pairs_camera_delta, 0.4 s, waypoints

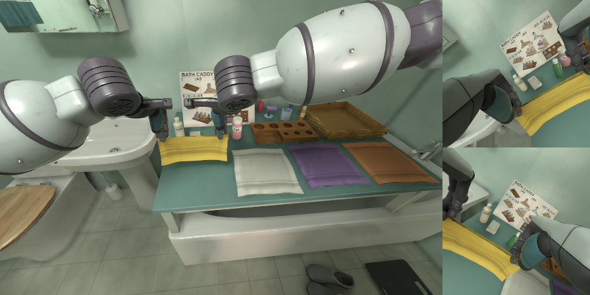R -4 -55 559, -1 69 72, -9 -72 69, 0, tips 22 45 153, 29 64 155, 6 62 153. L -201 -45 544, -1 69 72, 9 72 -69, 0, tips 21 -46 153, 28 -65 155, 6 -64 154. Base. Head -6 41. Camera 526, 0 -75 -66

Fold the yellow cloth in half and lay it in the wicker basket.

R: position x=+0 y=+0 z=+0 rotation rx=-0.3 ry=+0.1 rz=-0.1 thumb thumb_x=+4 thumb_y=+35 thumb_z=-15 index index_x=-1 index_y=-24 index_z=-12 middle middle_x=+1 middle_y=-10 middle_z=-5 | L: position x=+0 y=+0 z=+0 rotation rx=+0.0 ry=-0.1 rz=+0.1 thumb thumb_x=+4 thumb_y=-33 thumb_z=-15 index index_x=+1 index_y=+21 index_z=-10 middle middle_x=+1 middle_y=+10 middle_z=-5 | base forward=+0 left=-4 turn_left=+0.0
